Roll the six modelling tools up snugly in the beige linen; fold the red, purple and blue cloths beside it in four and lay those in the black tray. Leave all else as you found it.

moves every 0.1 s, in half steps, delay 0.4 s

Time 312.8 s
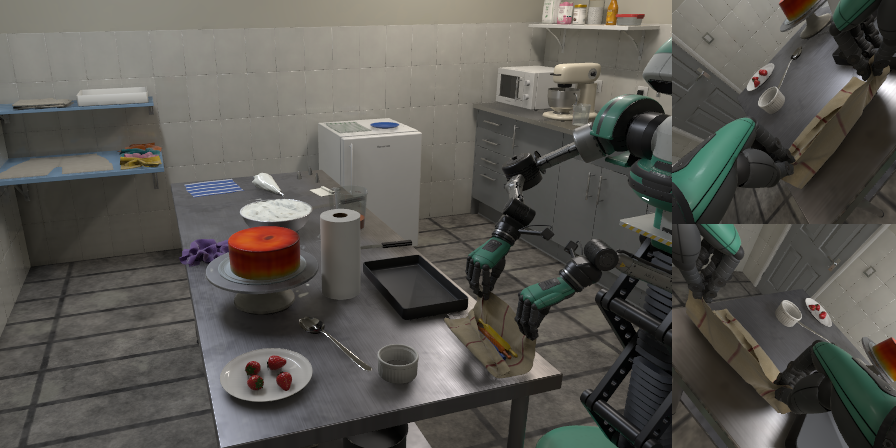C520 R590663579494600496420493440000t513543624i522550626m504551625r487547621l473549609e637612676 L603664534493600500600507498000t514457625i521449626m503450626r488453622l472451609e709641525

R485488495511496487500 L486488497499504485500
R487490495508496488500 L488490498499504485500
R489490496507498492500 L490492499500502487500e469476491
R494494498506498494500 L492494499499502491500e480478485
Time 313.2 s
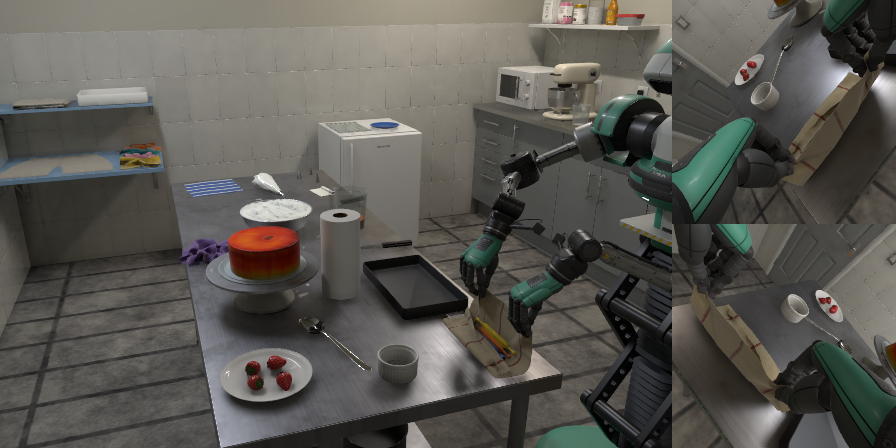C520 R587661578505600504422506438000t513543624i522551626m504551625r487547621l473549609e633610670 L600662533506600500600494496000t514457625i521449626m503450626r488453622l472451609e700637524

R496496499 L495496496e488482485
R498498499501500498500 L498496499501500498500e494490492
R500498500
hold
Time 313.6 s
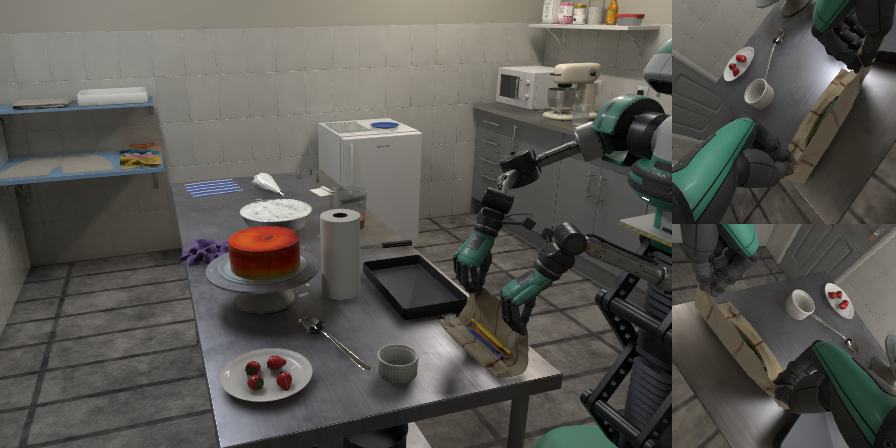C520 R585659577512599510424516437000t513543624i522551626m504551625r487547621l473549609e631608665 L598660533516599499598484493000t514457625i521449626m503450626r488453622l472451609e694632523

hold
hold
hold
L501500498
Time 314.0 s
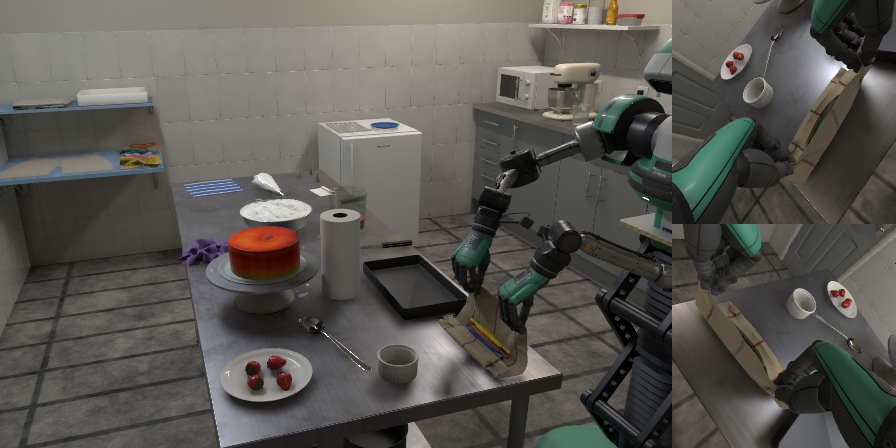C520 R584659577514598511425518437000t513543624i522551626m504551625r487547621l473549609e631607665 L598659533518598499598482493000t514457625i521449626m503450626r488453622l472451609e693631522

hold
hold
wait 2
L503498499
hold
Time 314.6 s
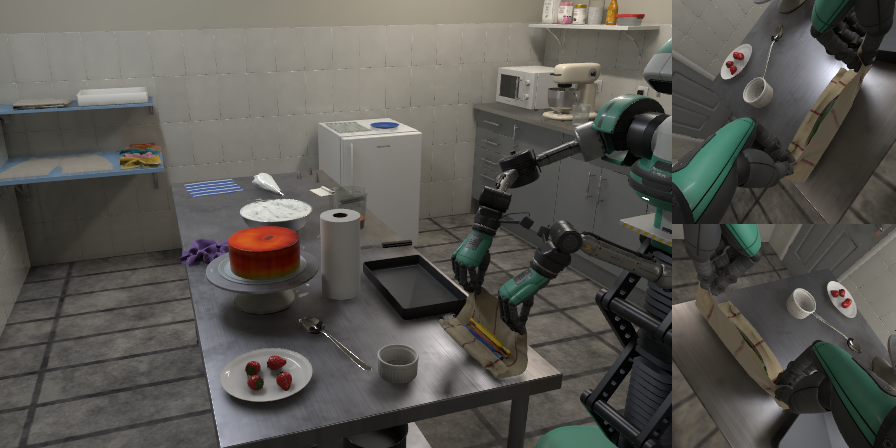C520 R584659577513598511424518437000t513543624i522551626m504551625r487547621l473549609e631607665 L598659533517598499598483493000t514457625i521449626m503450626r488453622l472451609e693631522

hold
L500500500
hold
hold
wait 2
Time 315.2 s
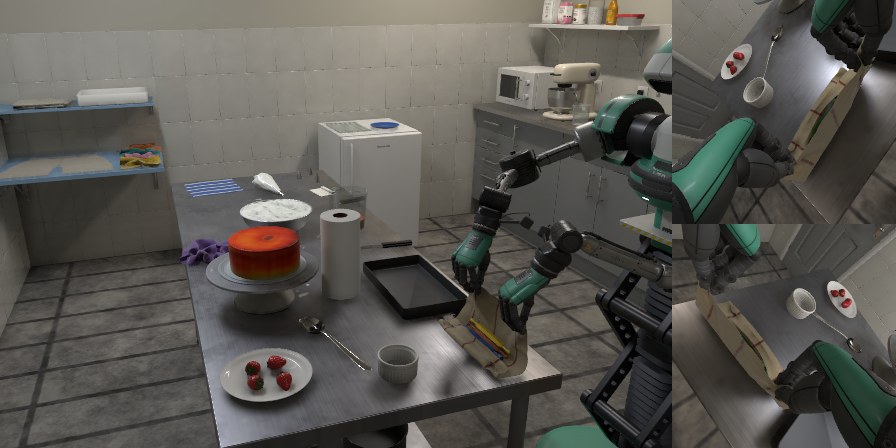C520 R584659577513598511424518437000t513543624i522551626m504551625r487547621l473549609e631607665 L598659533517598499598483493000t514457625i521449626m503450626r488453622l472451609e693631522

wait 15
R503500503 L504500501
R505500504 L506500500
R509500505 L512500502499500502500
R513500507499500502500 L515498505
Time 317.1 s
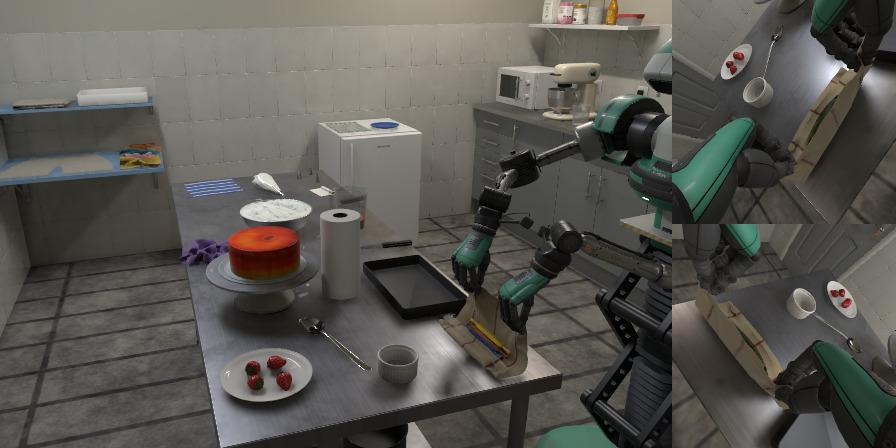C520 R584659577513598511424518437000t513543624i522551626m504551625r487547621l473549609e631607665 L598659533517598499598483493000t514457625i521449626m503450626r488453622l472451609e693631522

R518502508 L519500507499498502500
R523502508497502503500 L521500507499498502500
R522502510 L523502508499498502500
R522502510497502501500e503498522 L523500508499500504500
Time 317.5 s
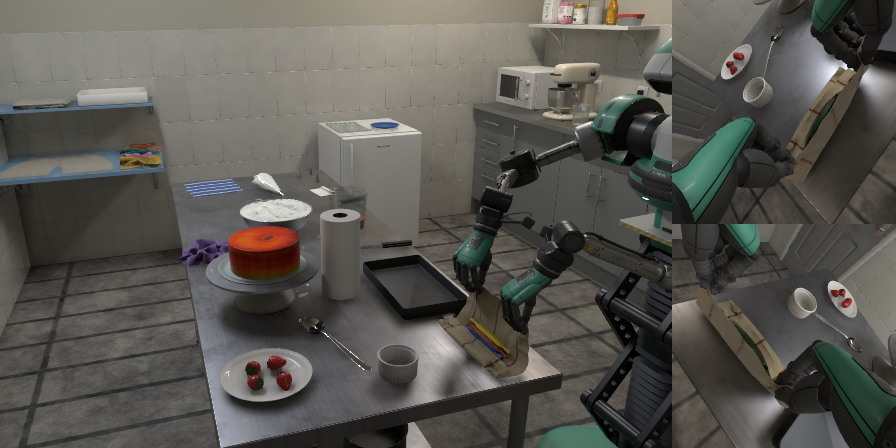C520 R586659578513599511424517437000t513543624i522551626m504551625r487547621l473549609e632608666 L600660533516599499598484493000t514457625i521449626m503450626r488453622l472451609e695632521

R520500509 L523500508
R519500507499500502500 L521500505499500502500
R518500508499500502500 L520500505501498503500
R518500508499500502500 L520500505
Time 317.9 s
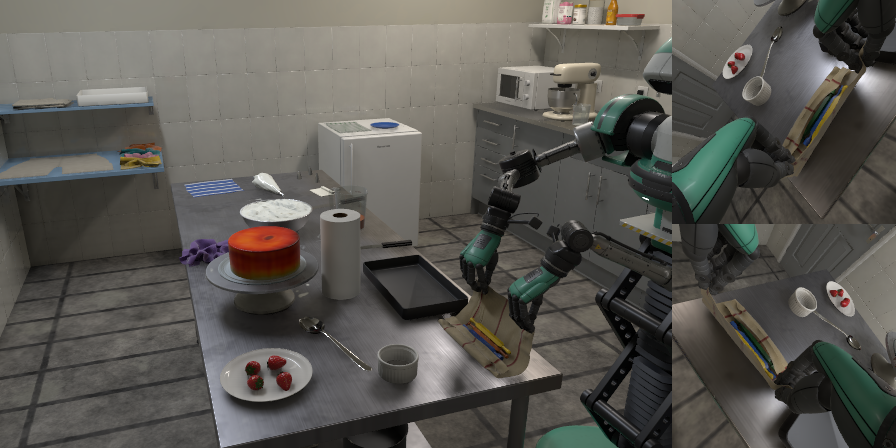C520 R590660579511599509423515438000t513543624i522551626m504551625r487547621l473549609e633608671 L604660535514599499599486495000t514457625i521449626m503450626r488453622l472451609e700635521

R516500508497502501500 L518500504499500502500
R517500506 L516498503499500502500
R515500505499500502500 L513498505
R513500507 L511498504
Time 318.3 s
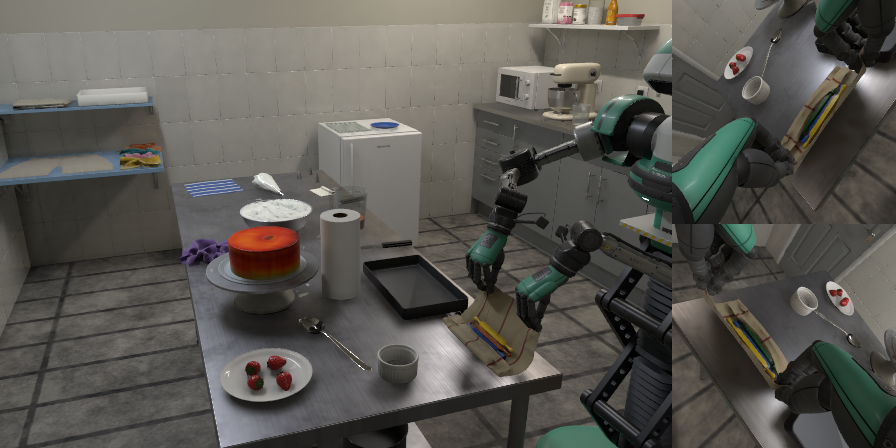C520 R594660581510599508423513438000t513543624i522551626m504551625r487547621l473549609e634609674 L608660536512599499599488495000t514457625i521449626m503450626r488453622l472451609e704637520

R509500505499500502500 L509500503499500502500
R505500504 L508500501
hold
hold
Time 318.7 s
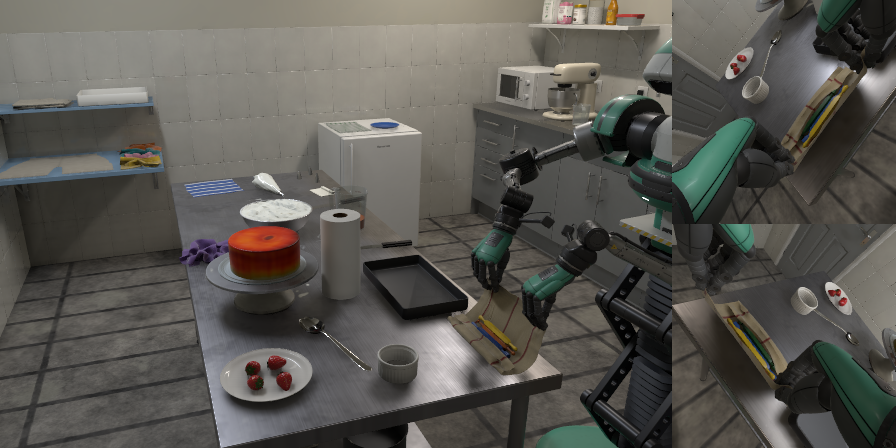C520 R597660582509599507422511438000t513543624i522551626m504551625r487547621l473549609e635609676 L611660537511599499599489495000t514457625i521449626m503450626r488453622l472451609e707638520

hold
hold
hold
hold
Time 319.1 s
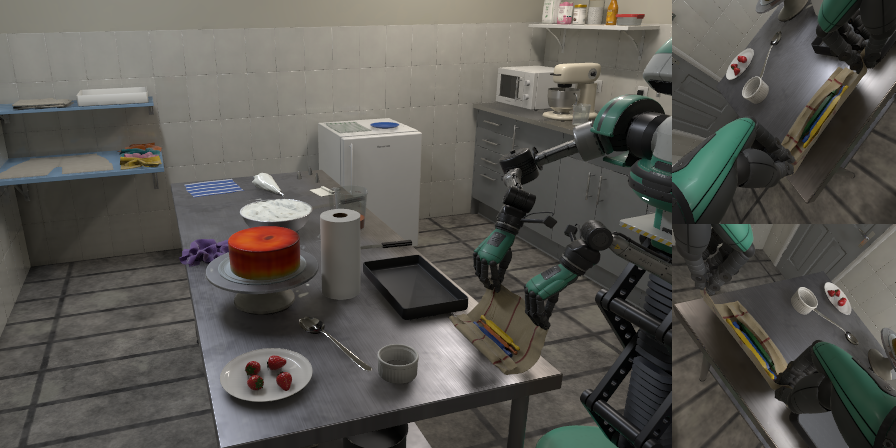C520 R598660582508599507422511438000t513543624i522551626m504551625r487547621l473549609e635609677 L612660538510599499599490495000t514457625i521449626m503450626r488453622l472451609e708639520

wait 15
R498498499 L496498499501500498500
R494496498501500498500 L494496498
R489492496501498496500 L490494499499500496500
R487490495503498497500 L488492498499502496500
R484490497503498497500 L485492499501502496500
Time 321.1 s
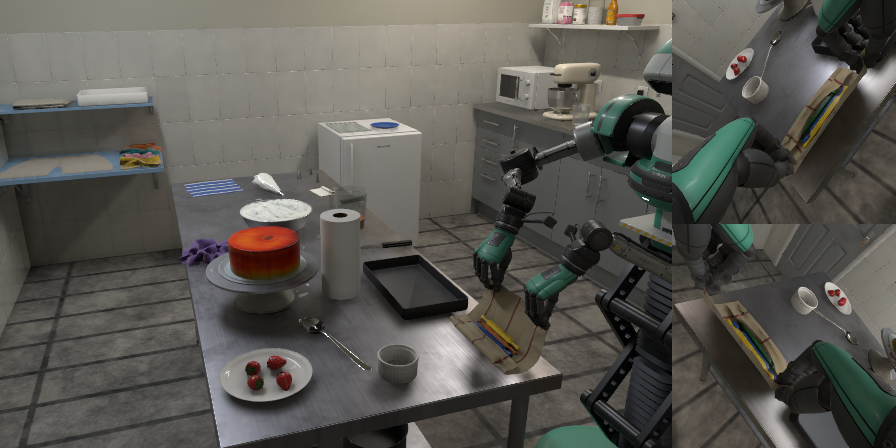C520 R598660582508599507422511438000t513543624i522551626m504551625r487547621l473549609e635609677 L612660538510599499599490495000t514457625i521449626m503450626r488453622l472451609e708639520

R485492495 L485492499501502496500
R485492495503498497500 L486494497499500496500
R487492495503498497500 L484492497499500496500
R485494495 L484494497499502496500
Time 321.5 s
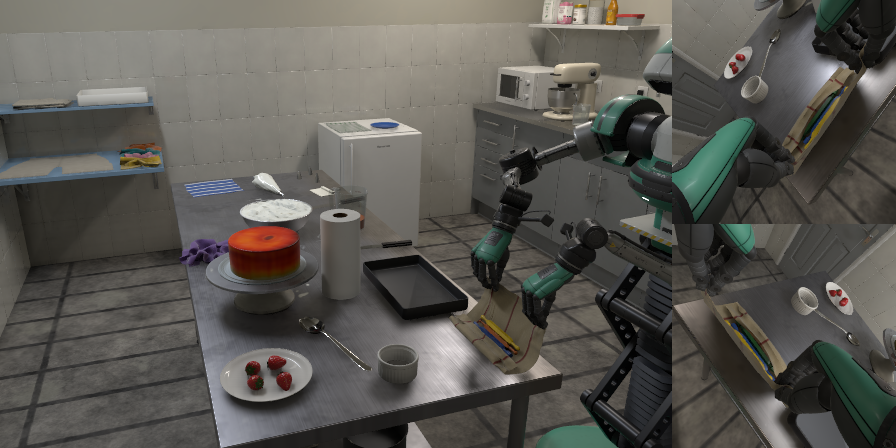C520 R596659581510599508423513438000t513543624i522551626m504551625r487547621l473549609e634608675 L610659537513599499599487495000t514457625i521449626m503450626r488453622l472451609e704637520

R485496495501498498500 L484494497
R485494495503498497500 L485496495499502496500
R485494495503498497500 L485494495
R486494493503498497500 L485494495499502496500
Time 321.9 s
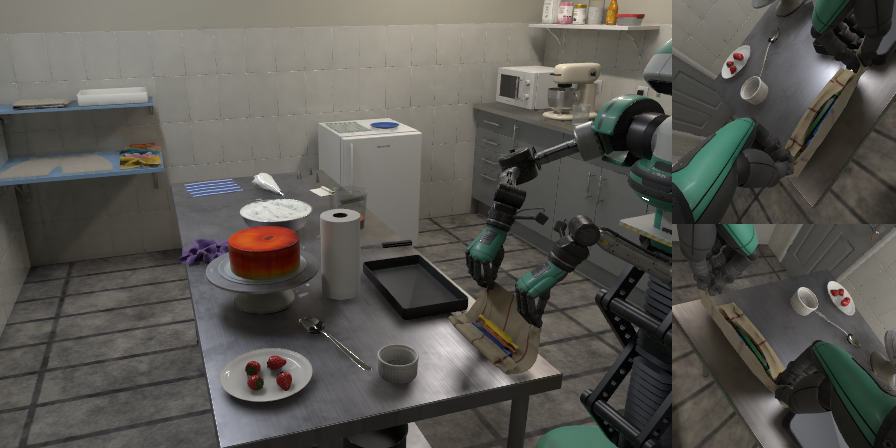C520 R593658581512599510424516437000t513543624i522551626m504551625r487547621l473549609e633607672 L607657537516599499598483494000t514457625i521449626m503450626r488453622l472451609e699635521

R487496493 L485496495
R489496496501498498500 L489496496501502498500
R490498499501498498500 L492496497501502498500
hold
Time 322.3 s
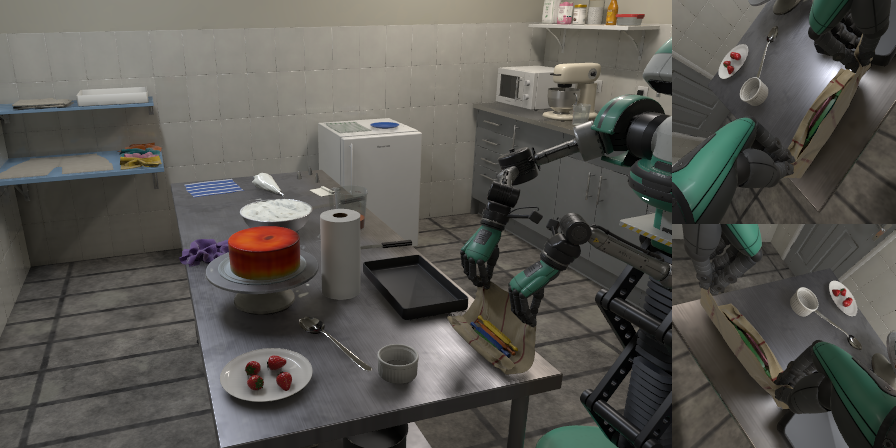C520 R589657579515598512426519436000t513543624i522551626m504551625r487547621l473549609e631606668 L603656536520598498598480493000t514457625i521449626m503450626r488453622l472451609e695632521

hold
hold
hold
hold
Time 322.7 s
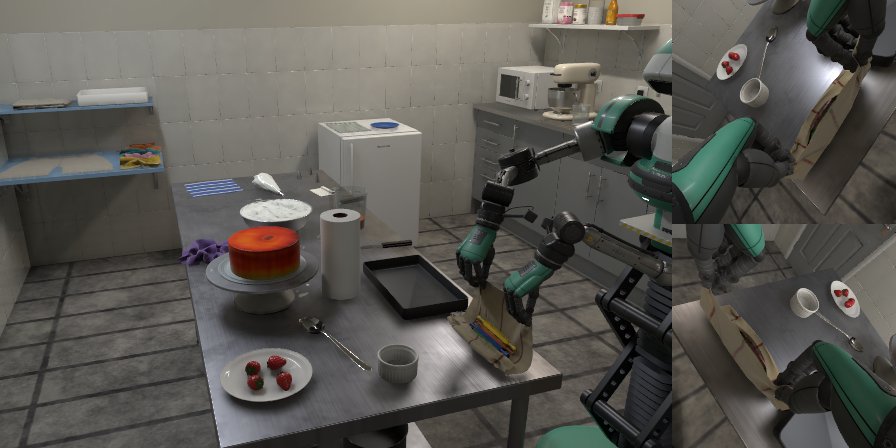C520 R587656578516598513426521435000t513543624i522551626m504551625r487547621l473549609e631606666 L601656535521598499597479491000t514457625i521449626m503450626r488453622l472451609e693631522

hold
hold
hold
hold
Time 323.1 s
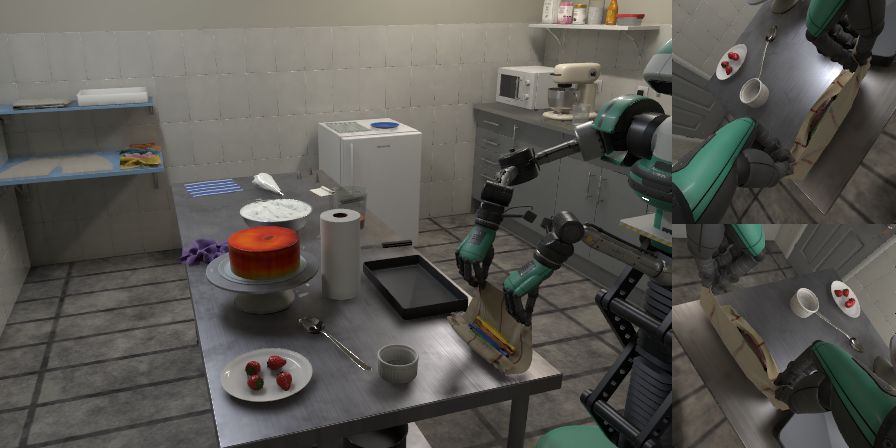C520 R587656579516598513426521436000t513543624i522551626m504551625r487547621l473549609e631606666 L601656535521598499597479492000t514457625i521449626m503450626r488453622l472451609e693631522

hold
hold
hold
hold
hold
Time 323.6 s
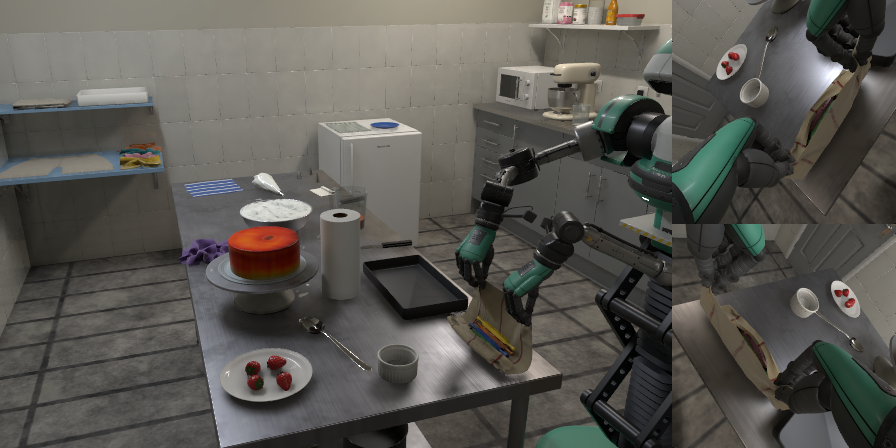C520 R587656579516598513426521436000t513543624i522551626m504551625r487547621l473549609e631606666 L601656535521598499597479492000t514457625i521449626m503450626r488453622l472451609e693631522

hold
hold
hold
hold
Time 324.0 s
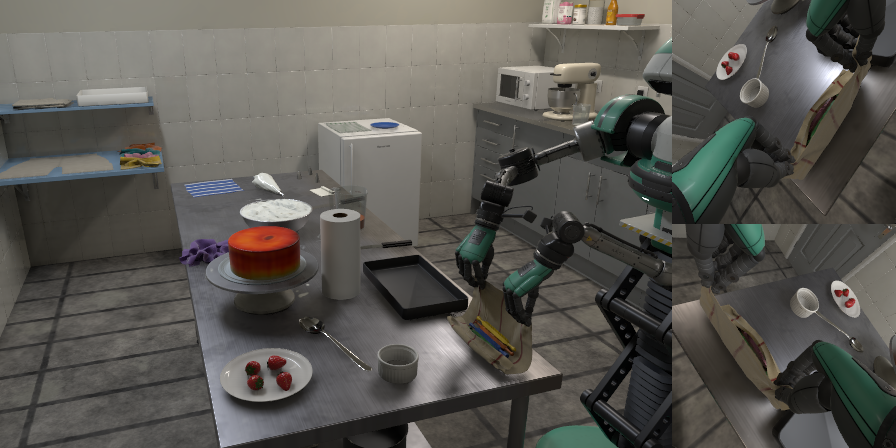C520 R587656579516598513426521436000t513543624i522551626m504551625r487547621l473549609e631606666 L601656535521598499597479492000t514456625i521449626m503450626r488453622l472451609e693631521

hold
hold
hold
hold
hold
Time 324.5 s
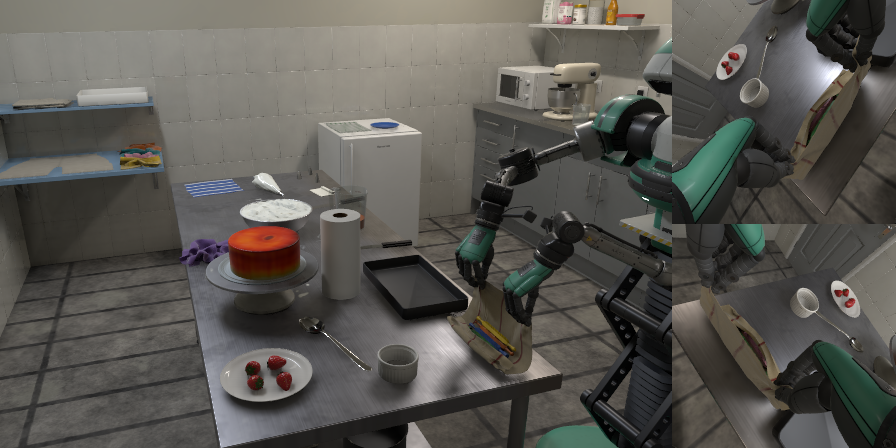C520 R587656579516598513426521436000t513543624i522551626m504551625r487547621l473549609e631606666 L601656535521598499597479492000t514456625i521449626m503450626r488453622l472451609e693631521

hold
R494500498 L496502499
R489502496 L491504497
R484502492 L485506495
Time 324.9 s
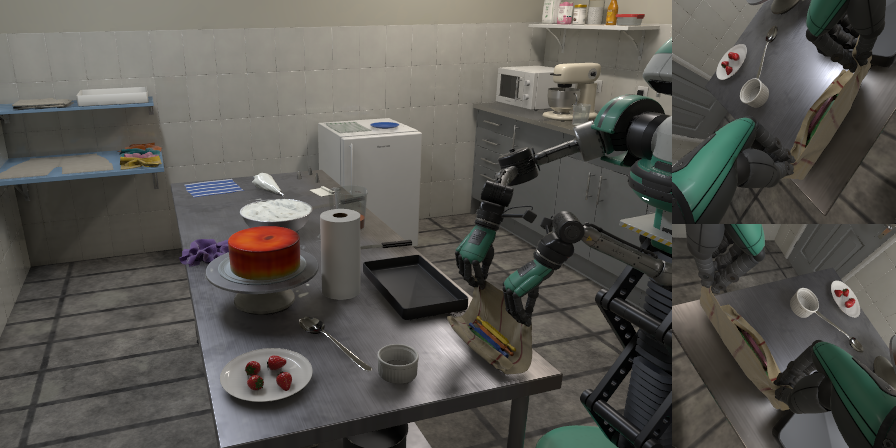C520 R587656579516598513426521436000t513543624i522551626m504551625r487547621l473549609e631606666 L601656535521598499597479492000t514456625i521449626m503450626r488453622l472451609e693631522

R478504490502500501500 L481506493497500501500
R476506490 L479508493
R475508491499502502500 L477508492499500502500
R477510492 L479510495
R477512494499502502500 L479512495501498503500e491488497
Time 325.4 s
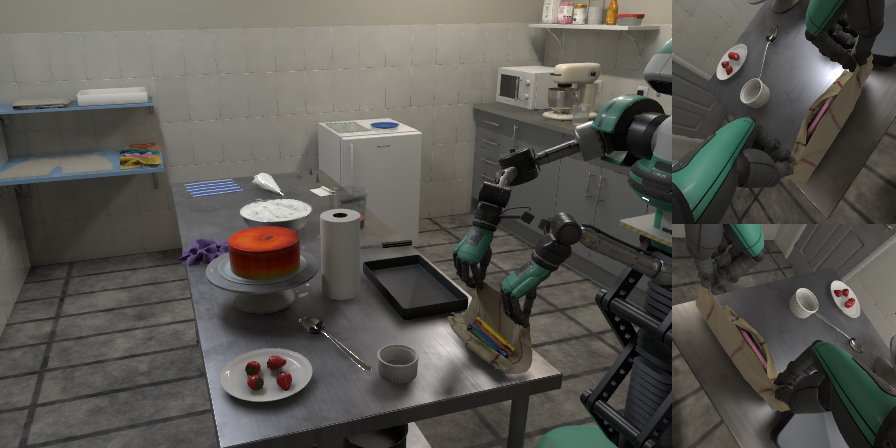C520 R585657577516598513426521436000t513543624i522551626m504551625r487547621l473549609e630606663 L599657534521598498597479492000t514456625i521449626m503450626r488453622l472451609e691629522

R477512494499502502500 L477512494499498504500e491486490
R477514494499502504500 L476512490499498504500e490484492
R479516495 L477514492501498503500e490490499
R480516495499502502500 L479514493501498503500e490492503
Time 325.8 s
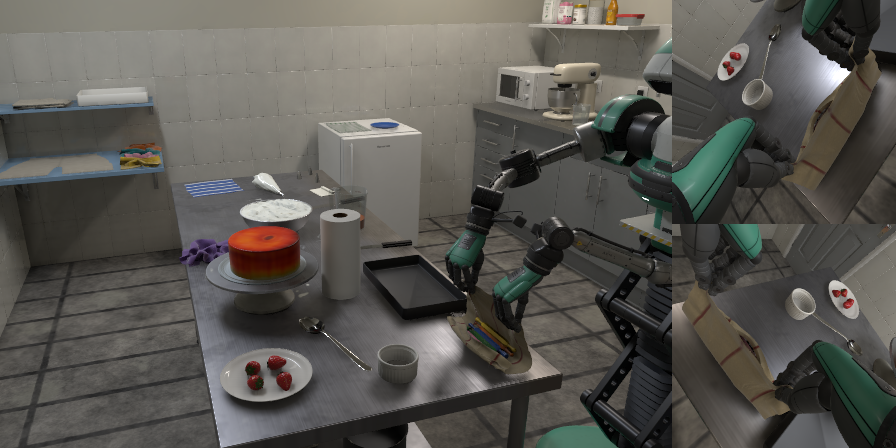C520 R579659576516598513426520436000t513543624i522551626m504551625r487547621l473549609e630606659 L594659533520598498598479492000t514456625i521449626m503450626r488453622l472451609e688627523

R480518495497502501500 L483518494499498502500
R480518495497502503500 L481516493499498504500
R482520496 L485520495501496504500
R484522497499502504500 L486520497
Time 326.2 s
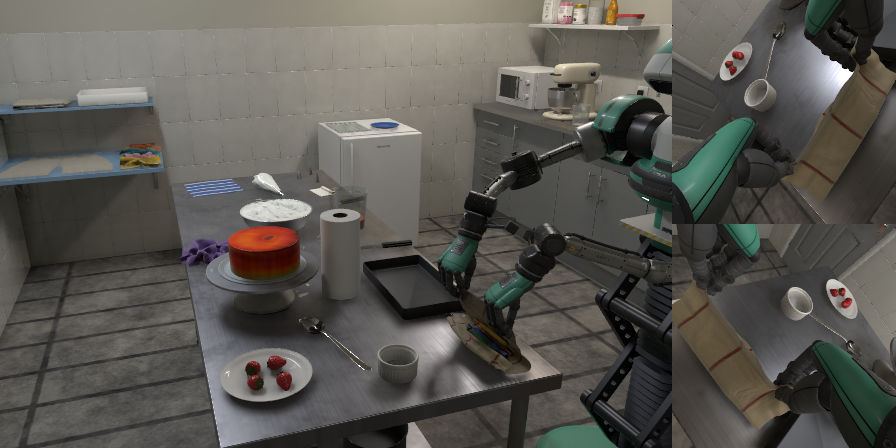C520 R575662574514598513425519437000t513543624i522551626m504551625r487547621l473549609e630606656 L589662531519598499598481493000t514456625i521449626m503450626r488453622l472451609e686625522

R486522497499504504500 L486522497501498504500
R486522497497504503500 L487522495500498506500
R488520498497502503500 L489524496
R491520497496502505500 L491524497499498504500
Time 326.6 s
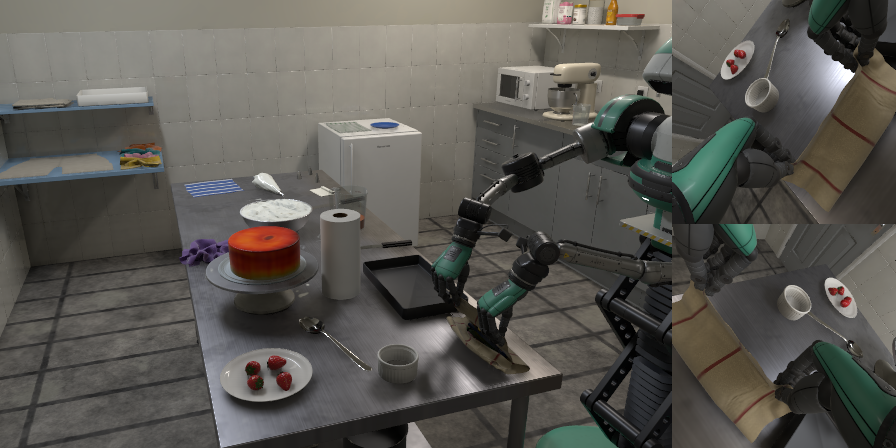C520 R571666573513598511424517438000t513543624i522551626m504551625r487547621l473549609e631608652 L586666530517599499598483495000t514456625i521449626m503450626r488453622l472451609e684624523

R492522497 L492522497499498504500
R494522500499502504500 L494522498501498504500
R496522501499502504500 L494522498501498504500
R496522499497502503500 L496522499499496504500
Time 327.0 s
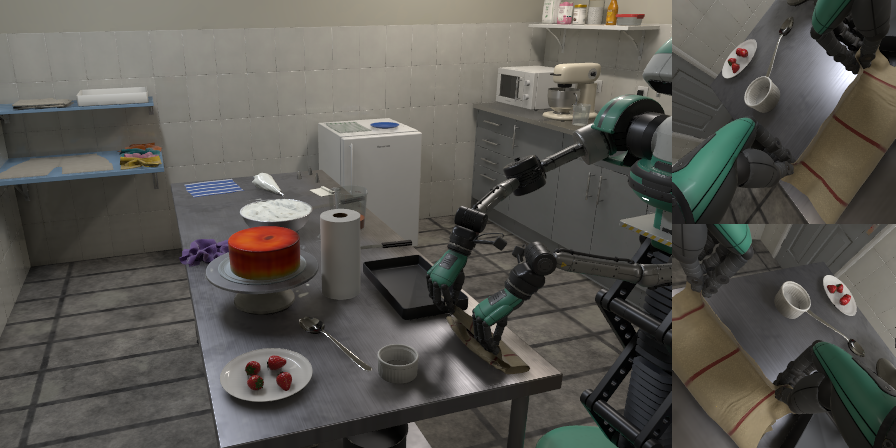C520 R568671572511599509422514439000t513543624i522551626m504551625r487547621l473549609e632609651 L583671529514599499599486496000t514457625i521449626m503450626r488453622l472451609e684624525

R497520501497502503500 L497520501499496504500
R497516501499504504500e500500500 L499520502
R499516502 L500518500501498504500
R502514501497502503500 L501516498501498504500
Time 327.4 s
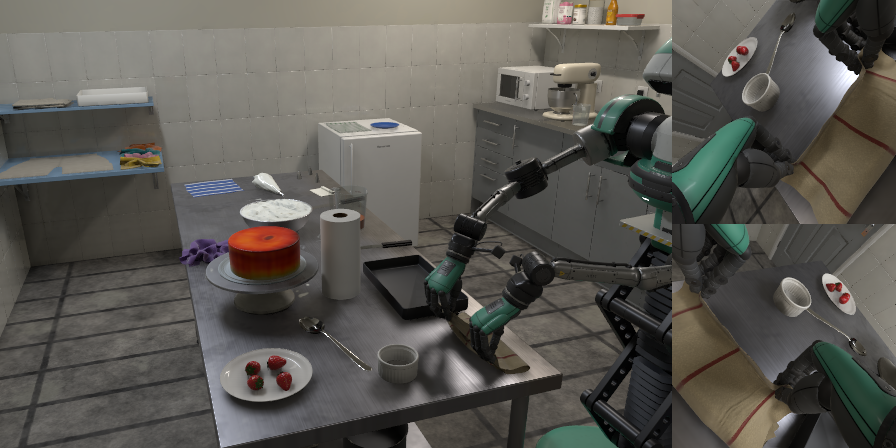C520 R567676572509599507421512440000t513543624i522551626m504551625r487547621l473549609e633611649 L581676529511599499599489498000t514457625i521449626m503450626r488453622l472451609e684625526

R504516501497502503500 L501516498501498504500
R501514503 L502514501
R502512501499502502500 L502512501499498502500
R502508501499502502500 L502508501499498502500
